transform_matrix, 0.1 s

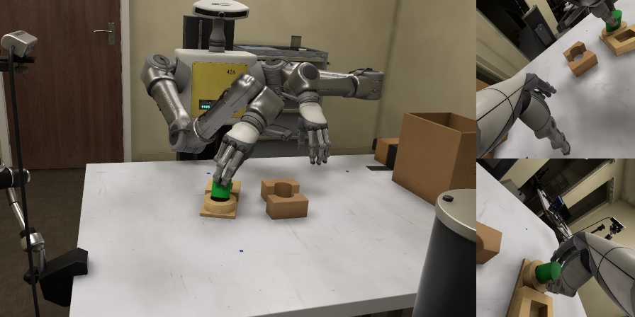R 817 -153 78, 8 -44 -89, 80 -50 32, 38, tips 14 22 134, 25 75 135, 7 78 135, -11 47 60. L 637 145 76, 0 0 -100, -100 0 0, 104, tips 9 10 133, 25 -112 135, 6 -113 135, -11 -113 131. Camera 1741 -415 453, -90 29 -32, 28 96 6
right matrix: 0.590 0.804 0.079 0.817 0.744 -0.502 -0.441 -0.153 -0.314 0.319 -0.894 0.078; gripper: 0.038; thumb: 0.014 0.022 0.134; index: 0.025 0.075 0.135; middle: 0.007 0.078 0.135; ring: -0.011 0.047 0.060
left matrix: 0.000 -1.000 -0.003 0.637 -1.000 0.000 0.000 0.145 0.000 0.003 -1.000 0.076; gripper: 0.104; thumb: 0.009 0.010 0.133; index: 0.025 -0.112 0.135; middle: 0.006 -0.113 0.135; ring: -0.011 -0.113 0.131

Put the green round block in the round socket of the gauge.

right matrix: 0.578 0.814 0.046 0.818 0.751 -0.510 -0.419 -0.153 -0.318 0.277 -0.907 0.075; gripper: 0.023; thumb: 0.012 0.044 0.129; index: 0.024 0.064 0.132; middle: 0.006 0.067 0.132; ring: -0.011 0.046 0.060
left matrix: 0.001 -1.000 -0.002 0.637 -1.000 -0.001 0.001 0.145 -0.001 0.002 -1.000 0.076
